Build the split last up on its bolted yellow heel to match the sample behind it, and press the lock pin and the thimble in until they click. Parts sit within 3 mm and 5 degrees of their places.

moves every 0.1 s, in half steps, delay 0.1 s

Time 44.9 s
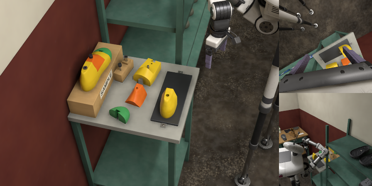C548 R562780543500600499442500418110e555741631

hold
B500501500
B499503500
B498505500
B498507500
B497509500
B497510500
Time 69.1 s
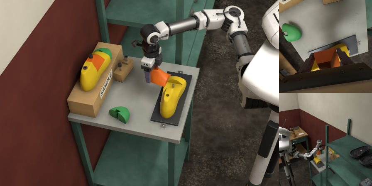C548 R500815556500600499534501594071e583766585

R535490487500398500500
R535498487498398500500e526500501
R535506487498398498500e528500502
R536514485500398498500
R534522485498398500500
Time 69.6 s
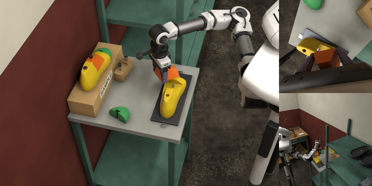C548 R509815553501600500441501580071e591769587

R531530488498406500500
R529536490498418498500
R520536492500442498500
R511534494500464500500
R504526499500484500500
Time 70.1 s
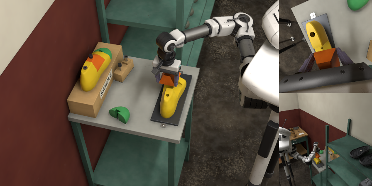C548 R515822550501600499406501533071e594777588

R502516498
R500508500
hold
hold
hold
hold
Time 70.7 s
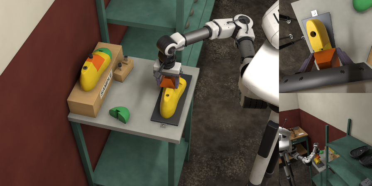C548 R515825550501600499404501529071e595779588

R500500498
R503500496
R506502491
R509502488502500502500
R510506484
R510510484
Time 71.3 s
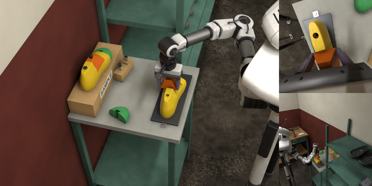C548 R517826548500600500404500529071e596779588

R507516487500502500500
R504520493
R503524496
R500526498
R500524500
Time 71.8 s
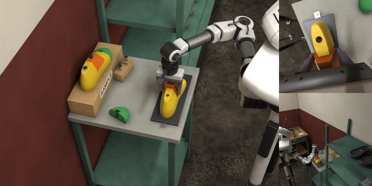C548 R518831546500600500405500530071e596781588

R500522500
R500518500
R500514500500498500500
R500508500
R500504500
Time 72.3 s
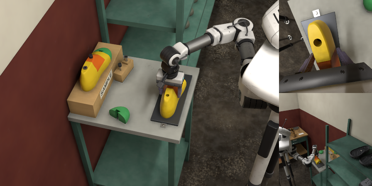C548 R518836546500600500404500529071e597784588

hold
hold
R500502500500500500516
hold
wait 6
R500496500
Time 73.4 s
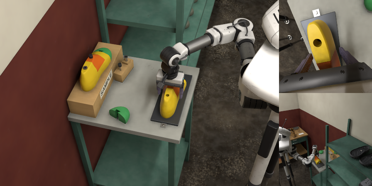C548 R518836546500600500404500529087e597784588

R500490500
R500470500
R498446500
R489428496500502500500
R469424490500506500500
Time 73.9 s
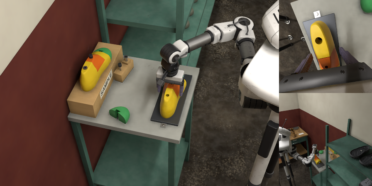C548 R518830546500600500404500529087e596781588

R439436481500512500500
R406458472500516500500
R379484465500520500500
R365508462500524500500
R363526461500524502522e369506463
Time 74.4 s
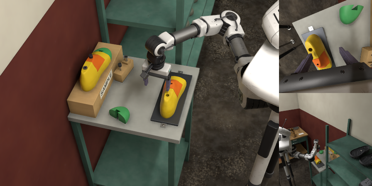C548 R500817540500600500408500539087e577771585

R365542462502524502500e376516456
R373556463502522502500e387526452
R386564468502520502500
R411564475500516502500
R442554484499510504500
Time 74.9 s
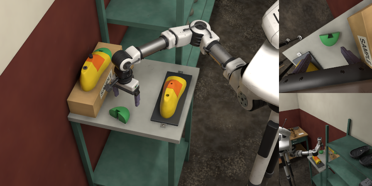C548 R468828531501600500418501557104e546775574

R471538494
R490520500502502502500
hold
R500502500
hold
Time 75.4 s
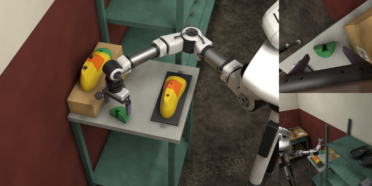C548 R460836529500600500421500561109e540779570

hold
R500504500
R500510498
R502520498498500500500
R502530498
R500538500
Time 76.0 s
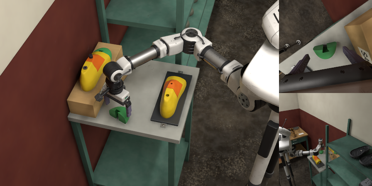C548 R461839529500600500421500561109e540780570

R500540500500498500500
R500538502
R500536500
R500532500
R500528500500500500471
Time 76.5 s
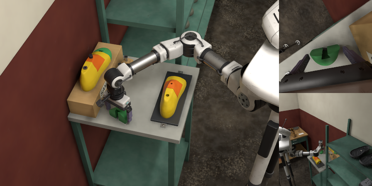C548 R461848529500600499420500560109e540784570

R500518500
R500510500
hold
hold
hold
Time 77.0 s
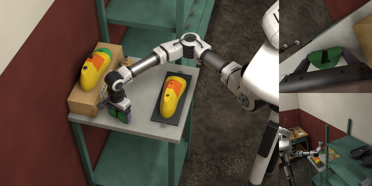C548 R461852528500600499420500560093e540787570

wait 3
R500496500
R504488503
R512466509500498500500
R525444519500496500500
R544424536500494500500
R563416550500492498500
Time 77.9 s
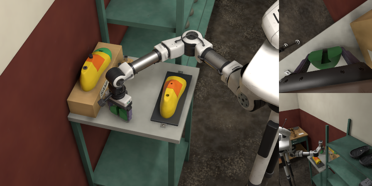C548 R463846530500600499419500559092e543783572

R579416561500488498500
R588422567500486498500
R595432575500486498500e606478540
R598444579500486498500
R601462582498484498500
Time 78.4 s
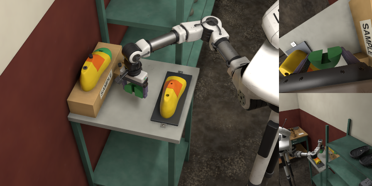C548 R485825548500600500413500550092e570774584

R605478583498484498500
R607498583500484498500
R607514585500484498500
R601534582500484498500
R594546577500484498500
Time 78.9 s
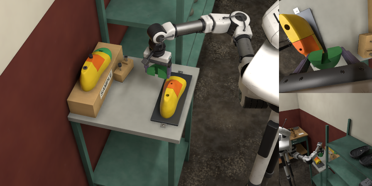C548 R508822566500600500408500538092e594775588

R577550561500488498500
R558544547500492500500
R533534527500494500500
R516520511
R504510503
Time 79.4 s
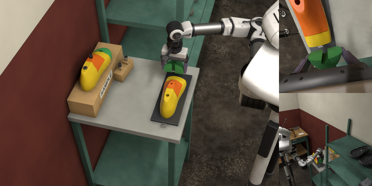C548 R526833581500600499404500529092e615783586

hold
hold
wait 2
R502498498
R503500496
R506502491
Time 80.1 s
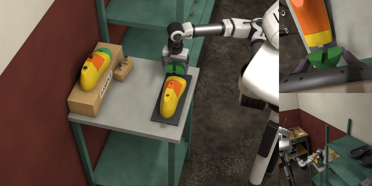C548 R526834581500600499404500529092e615783586

R508504483
R510508480500500502500
R510512482
R507518487
R504522493
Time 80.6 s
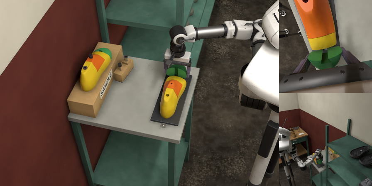C548 R528836577499600499404499529092e617784585

R500530498
R500534500
R500536500e498526500
R500534500
R498530498
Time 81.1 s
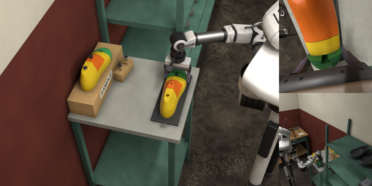C548 R528845576499600499404500529092e618790585

R500520500
R500512500
R500504500
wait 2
R500500500500500500516
hold
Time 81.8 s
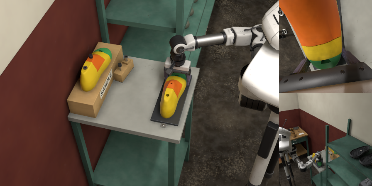C548 R528848576499600499404500529092e618791585

hold
hold
hold
hold
R500498500
R500492500
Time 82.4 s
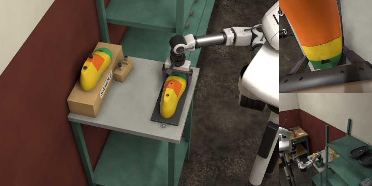C548 R528848576499600499404500529108e618791585

R500476500
R500454500
R492436500500504500500
R479426504500512500500
R453432511500530500500
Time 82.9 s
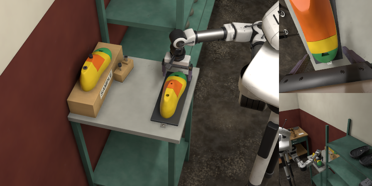C548 R527838576499600499405499531108e617787585

R419450518500550500500
R391468524500566500500
R374478529500576500500
R367484530500582502500
R365484531502584502500
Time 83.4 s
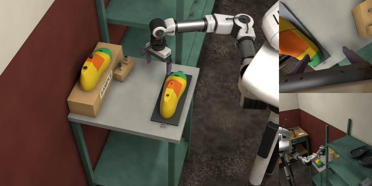C548 R504828581500600499431501573108e596778588

R365486531502586502460
R363484531502584502460e367492470
R371490531502580502460
R384496527502572502500
R412504523502556502460
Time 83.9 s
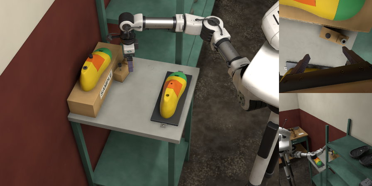C548 R468825589500600499502501600093e557775580

R444510513502534502460
R474514509502516500460
R491510506502506500468
hold
hold
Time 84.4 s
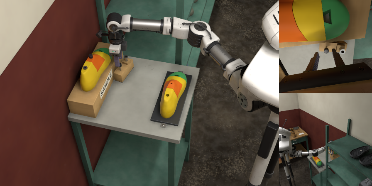C548 R461827591500600500518500598036e549776575

hold
R500502500
hold
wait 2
R502502500
R502504500
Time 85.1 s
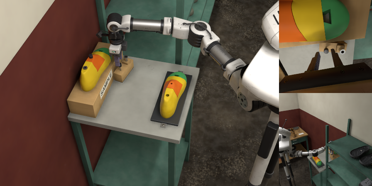C548 R461827591499600500518500598036e549776576

R504512503498500500500
R504518503498502498500
R504524503
R502524500500500498470
R502518500
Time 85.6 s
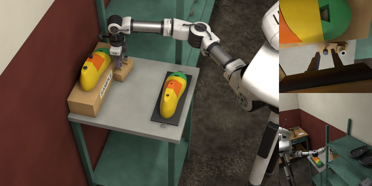C548 R462832592500600499519501598036e550778576

R500510500
hold
hold
hold
hold
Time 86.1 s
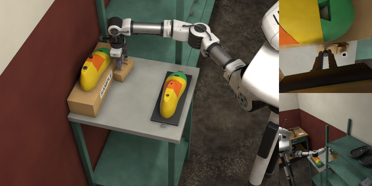C548 R462833592501600499518500598015e550778576

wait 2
R500494500
R500486500
R500462500
R500438500
R502414498
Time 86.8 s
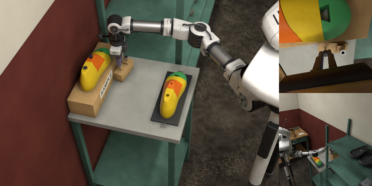C548 R462826592501600499518501598015e549775576

R507404493
R526412483
R548428467
R576452448
R598468430
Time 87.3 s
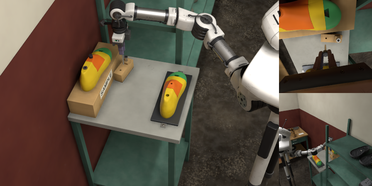C548 R468807587500600500519500598015e554766576

R614480422
R619484416496500497500e605494528
R619486416e598498520
R617486416
R617484416
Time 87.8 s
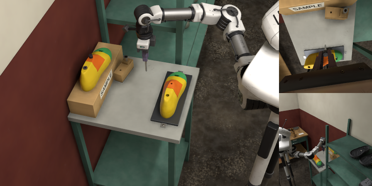C548 R499801566500600500518500598015e584762584

R613486419
R596492432
R574500448
R546506467
R522510484
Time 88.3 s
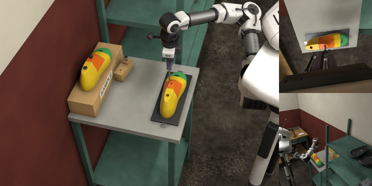C548 R520799551500600500518500598015e601761584

R507508493
R502506498
hold
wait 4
R498498500
R496500501
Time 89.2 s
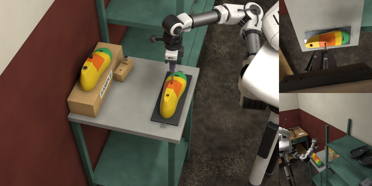C548 R521800550500600499518501598015e601761584

R494506501502500500500
R496512499
R498518500
R500524500
R500532500
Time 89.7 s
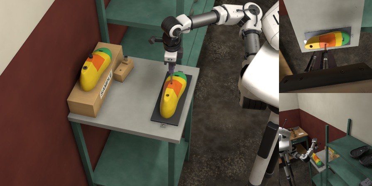C548 R520802550500600500518500598015e600762585

R502538500
R502540500
R500542500e499526506
R500540500
R500540500
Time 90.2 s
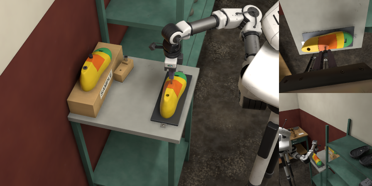C548 R520812550500600500519500598015e601767586

R500540500
R500536502
R500532502
R500528500
R502524500
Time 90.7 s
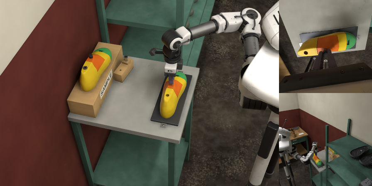C548 R520819550500600500518500598015e601770587

R502518500
R502514502
hold
hold
R500504500
R500500500500500498516
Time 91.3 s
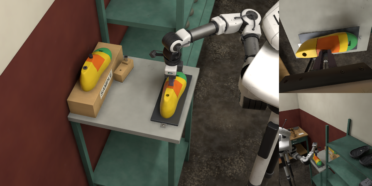C548 R520821550499600500518500598015e601772587

hold
hold
hold
hold
hold
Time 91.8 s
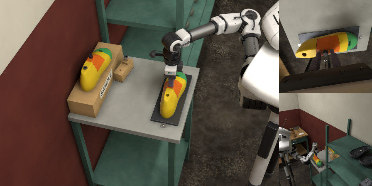C548 R520821550500600500518500598031e601771587

R500498500
R500494500
R497488504
R487476514
R474470527
R448478553
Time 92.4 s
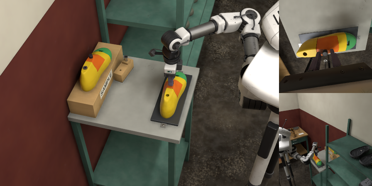C548 R519819551500600500518500598031e600770587

R427494577
R409510596
R401518604
R398520608
R398520608502500502507
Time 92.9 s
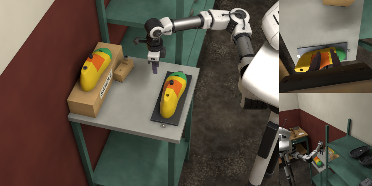C548 R498818573501600499518501598031e584771586

R398522608
R399522606
R406524601
R416526589
R440526565
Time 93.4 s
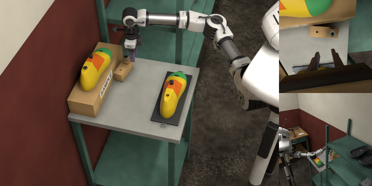C548 R474824598501600498518501598038e559774580

R461524539
R484518519
R494510507
hold
hold
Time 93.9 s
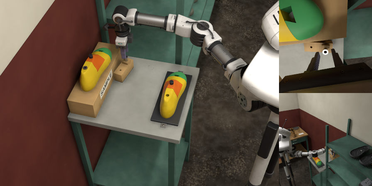C548 R468829605501600499518501598038e552776577

hold
R500502500
R500504498
R502510498
R504514499500498502500
R504518499
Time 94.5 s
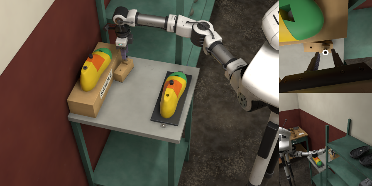C548 R468830605501600500518500598038e553777578

R502518498502500502470
R502514498
R500508500500500500500
hold
hold
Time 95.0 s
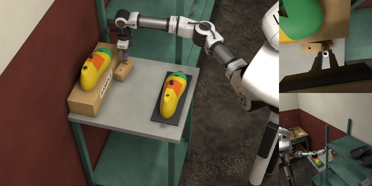C548 R469833605500600500518500598020e555778579

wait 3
R500496500
R500488498
R503468495
R509452486
R526442464
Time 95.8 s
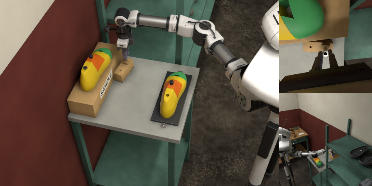C548 R469829604499600500518500598019e555777579

R541442439e553476519
R559450414
R568460398498500498500
R574470387
R577474385
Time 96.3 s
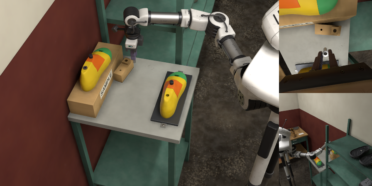C548 R481816586499600501518500598019e569771583

R577478383
R577480383
R577484383
R577488383496502497500
R577494385
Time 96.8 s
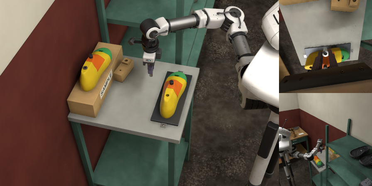C548 R502811554499600501518500598019e585765585

R572498390e518492500
R562504409e511494498
R545508430e504496499
R527512459e500502500
R512510480
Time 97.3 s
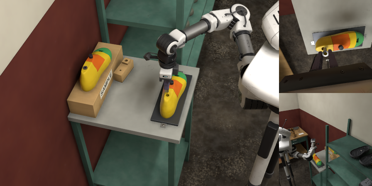C548 R515811535499600500518500598019e588763585

R503508495
hold
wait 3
R500500500502500500500
R498498500
R496496499504500501500
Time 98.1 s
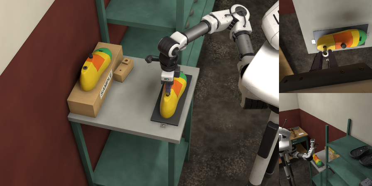C548 R516812533500600500519500598019e588764585

R494494499504498501500
R496496499504498501500
R496498499
R498504500502500500500
R498510500
